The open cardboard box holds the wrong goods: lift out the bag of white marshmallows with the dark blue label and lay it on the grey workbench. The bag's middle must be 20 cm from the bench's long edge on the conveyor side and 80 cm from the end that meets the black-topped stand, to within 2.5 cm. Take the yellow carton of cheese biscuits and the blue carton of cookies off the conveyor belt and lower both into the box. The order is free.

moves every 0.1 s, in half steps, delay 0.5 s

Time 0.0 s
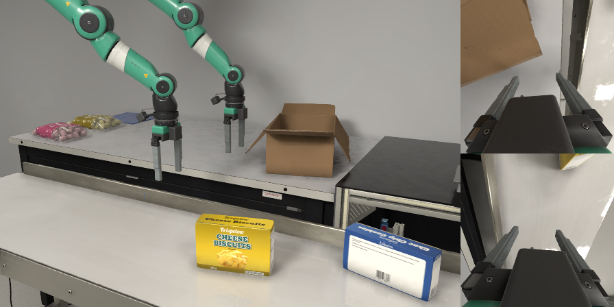C515 R456595550500600500449500414080e412491551 L504595620500600500449500414080e467485626

hold
L501508511498494499500
L498520530498488496500
L499530548498480493500e448558537
L503530565495474488500e430572546
L509526573494470482500e422572550
L510520581492468475500
L507516576493468474500
L502510554495478481500
L501504527
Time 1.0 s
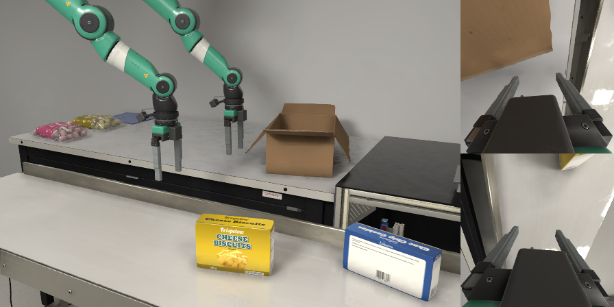C515 R456595550500600500449500414080e413491551 L504599627504600498458500409080e460493632

hold
hold
hold
R505510488495502493500e479520501 L498498522497490487500
R506520474489504485500e459538499 L497494544495480475500
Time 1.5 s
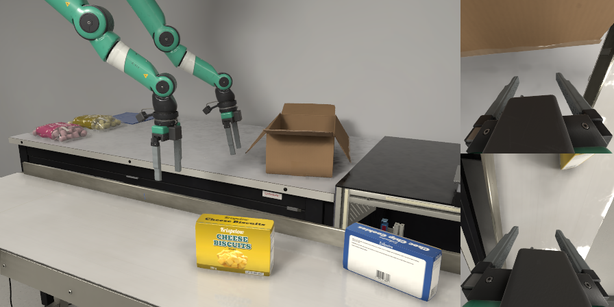C515 R456595551500600500449500414080e412491551 L506602640519598496476500403080e447503640

R505530457482506475500e429560498 L493488559494474464500
R504528446477508468500 L496480554494474461500
R498518436475510464500 L497478550495476459500
R487506432474512463500 L497480547498476459500
R473490426474514463500 L498484543498476459500
R460476423474514463500 L498486537499476460500
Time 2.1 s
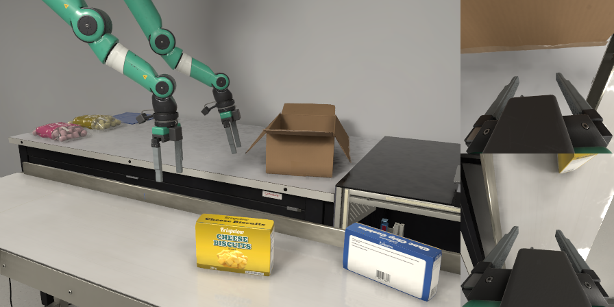C515 R456597548505600496448499415080e407496551 L505602645528596496484500401080e437508641

R444458417475516464500 L497488534502476460500
R431446414476518467500 L499488533504474461500
R422434412477520471500 L497488531508470465500
R419428417478520476500 L497486531511468468500
R416424420480522481500 L497486529516468469500
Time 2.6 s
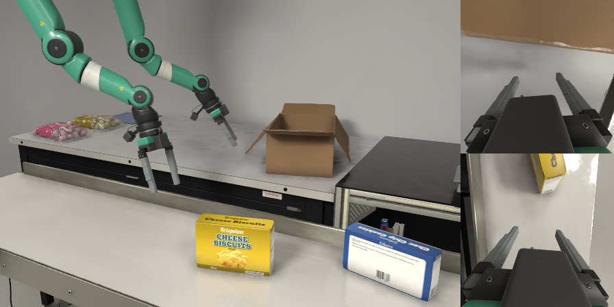C515 R454599534529593477441498420080e382510550 L505598656556583500502498400080e421513641

R415424424481522482500 L500484528516468469500
R424432434484520484500 L501482527513468475500
R439444449488516490500 L502480525510468482500
R463466469491510495500 L501482521505470488500
R483484483 L502482517501474496500
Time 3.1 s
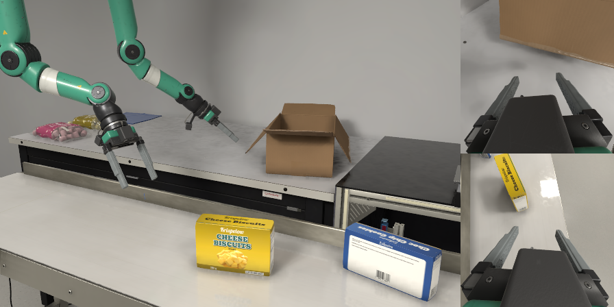C515 R438587516543579458430500428080e354513552 L505595663575564517523500403080e416513639

L504482514498476499500
L507480511496476502500
R500500500 L507478511495474503500
L508472512492474506500
L508464512492472509500
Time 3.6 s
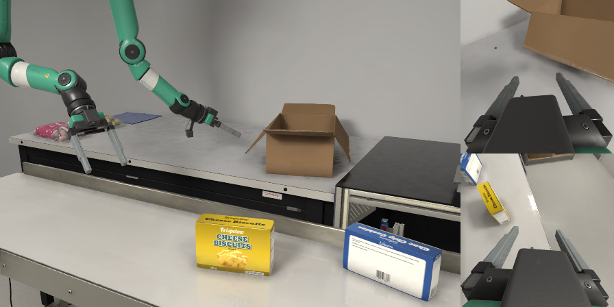C515 R425574504544571446422500437080e342512556 L505591668577550540545501411080e418513638

L508456512488470511500
L508444512484466516500
L508430515480464517500
L508416515479464519500
L508406515476464519500
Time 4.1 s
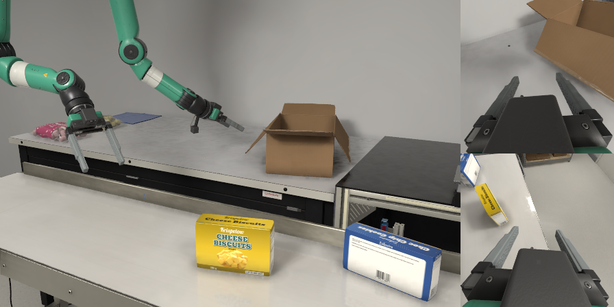C515 R424574504544571445422500437080e342512556 L506586671567553552561500421080e418513637

L506400515475466518500
L503396515473468517500
L500408513474474515500
L500426513478478513500
L501454508485486508500
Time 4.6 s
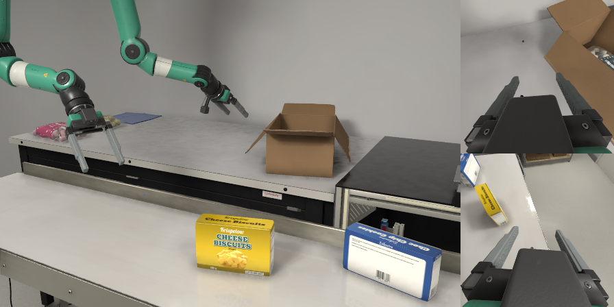C515 R424574504544571445422500437080e342512556 L508571674545567559580500439080e423512637

hold
L497494503
hold
hold
hold
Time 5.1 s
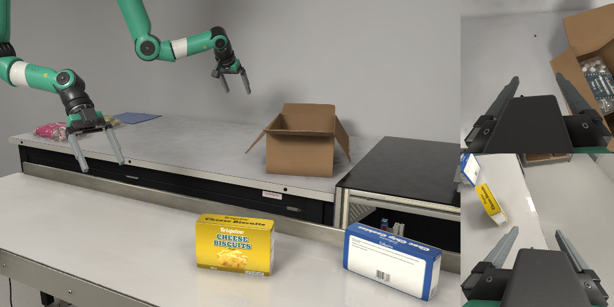C515 R424574504544571445422500437080e342512556 L509551676525582551590500456080e435509639

hold
B502500501
B509499502
B520497505
B531495508
B541493511
B550492513
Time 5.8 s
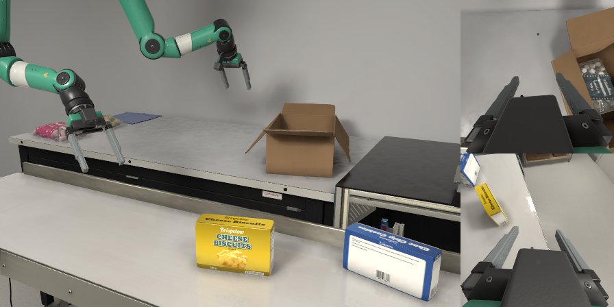C515 R424574504544571445422500438080e342512556 L508550677523583551591500458080e436509639

B558492515
B563491517
B567490518
B570490518
B571490518
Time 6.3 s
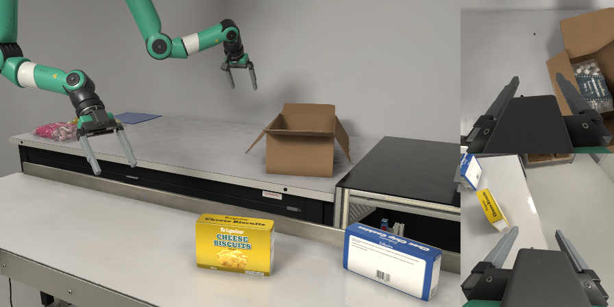C515 R437574496545571446424500435080e356512544 L517550671522583551592500461080e447509630

B570490518
B566490518
B562491516
B556492515
B549493513
